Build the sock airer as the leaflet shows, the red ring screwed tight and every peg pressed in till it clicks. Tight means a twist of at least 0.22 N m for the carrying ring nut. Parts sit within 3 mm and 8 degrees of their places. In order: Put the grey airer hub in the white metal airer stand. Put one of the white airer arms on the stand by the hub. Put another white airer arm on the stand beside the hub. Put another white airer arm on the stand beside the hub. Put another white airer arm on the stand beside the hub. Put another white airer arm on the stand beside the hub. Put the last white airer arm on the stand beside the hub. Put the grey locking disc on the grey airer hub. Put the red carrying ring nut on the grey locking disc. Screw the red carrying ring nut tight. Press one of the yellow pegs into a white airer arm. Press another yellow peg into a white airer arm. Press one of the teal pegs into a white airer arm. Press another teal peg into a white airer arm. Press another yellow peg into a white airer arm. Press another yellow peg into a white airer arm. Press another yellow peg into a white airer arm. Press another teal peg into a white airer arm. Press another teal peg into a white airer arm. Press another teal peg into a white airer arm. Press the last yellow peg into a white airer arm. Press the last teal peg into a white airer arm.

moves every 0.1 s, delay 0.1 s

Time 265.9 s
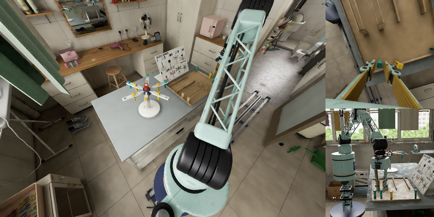C553 R643679500500600500477500597034e600533409

hold
hold
hold
hold
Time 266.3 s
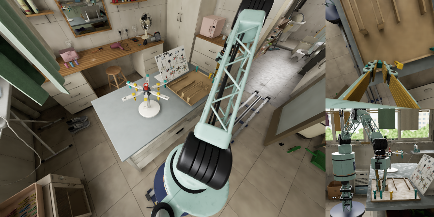C553 R643679500500600500477500597020e600533409

hold
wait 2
R500487500
R500473500
R500460499
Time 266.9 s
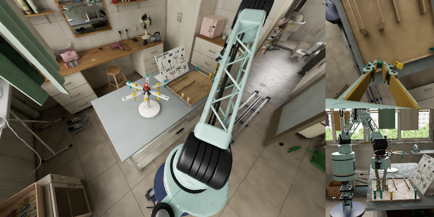C553 R643679500500600500477500597019e600532408

R500459500
R500467500
R500478500
R501491501
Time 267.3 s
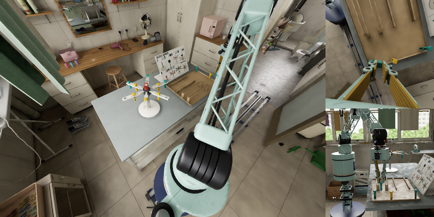C553 R643661500501600501477499597019e598522404

R500497500
hold
hold
R490494495501499500500
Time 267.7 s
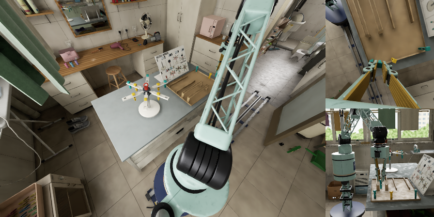C553 R643659500500600500477500597019e598522404

R478487488
R465477480500498500500
R456473476499498500500
R450471472498498501500
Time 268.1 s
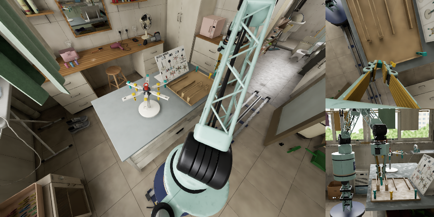C553 R635653495501600502475498597019e592511399

R448469471498497501500
R448470472
R448470472497498502500
R449470472497497502500
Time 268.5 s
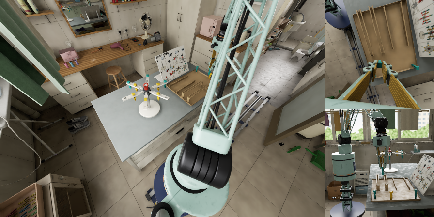C553 R615642484502600503472497596019e577490388

R449470472497497502500
R449470472497498502500
R448471472497497502500
R448470471497497502500
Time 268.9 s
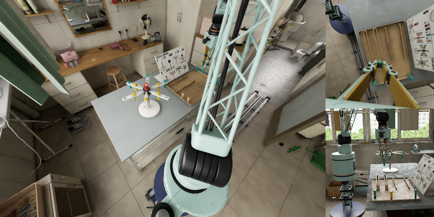C553 R590627469502600503469498595019e563474374

R448471472497498502500
R448473472497498502500
R447475471498497502500
R446477470498497502500
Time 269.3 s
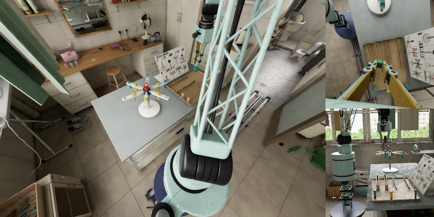C553 R567614456502600502465498594019e550461360

R445479470498497502500
R444482471497497502500
R444484470497497502500
R444486470498498502500
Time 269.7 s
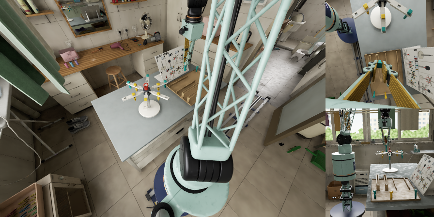C553 R543605443502600502461499592019e538453345

R443489469498498502500
R442491469498497502500
R442494469498497502500
R442496468498497503500
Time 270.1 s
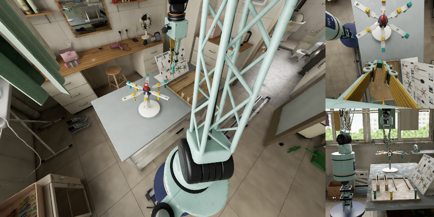C553 R518600429502600502458499591019e529447331

R442498469498497503500
R442500469498498503500
R441501469498498503500
R442501468498497503500
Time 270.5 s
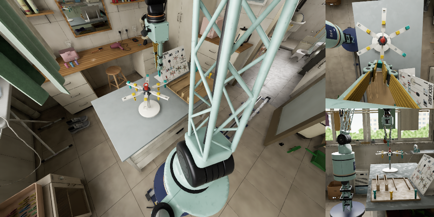C553 R492599415502600502454499589019e521445322

R442501469498497503500
R441502469498497503500
R441502469
R442503469498498502500
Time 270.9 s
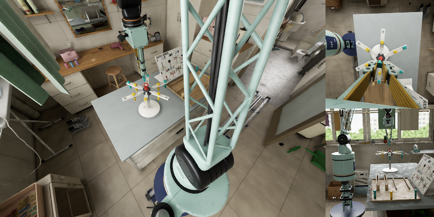C553 R467599400502600503451499587019e512444316

R445504470498497503500
R453510475498497503500
R464516481498498503500
R475520488
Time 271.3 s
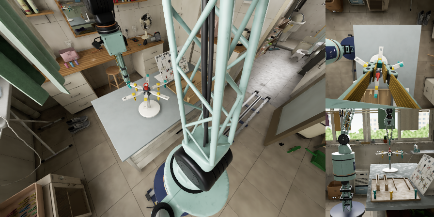C553 R444602387502600503448499585019e503445314

R485522493
R491524496
R494525498
R497522499
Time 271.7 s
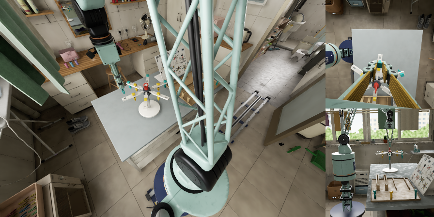C553 R436611383501600501447500585019e496448318

R499517500
R500510500
hold
hold
